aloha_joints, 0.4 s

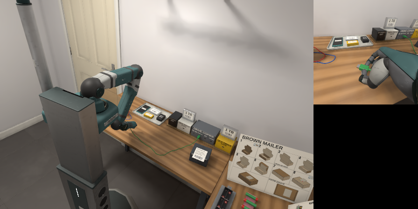R joints 6 87 132 -89 51, 382 3 54, 41 43 -80, 72 -70 0, 5, tips 18 33 106, 18 60 108, 7 45 63. Torso joints 868. Base. Camera -563 -652 1005, 76 36 -54, 46 -89 6
[0.102, 1.518, 2.303, -1.552, 0.887, 0.05, 0.018, 0.033, 0.106, 0.018, 0.060, 0.108, 0.007, 0.045, 0.063, 0.868, 0.000, 0.000, 0.000]

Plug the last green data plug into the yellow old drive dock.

[0.417, 1.437, 2.316, -1.470, 0.859, 0.00, 0.018, 0.040, 0.102, 0.020, 0.052, 0.104, 0.007, 0.045, 0.064, 0.868, 0.000, 0.000, 0.000]
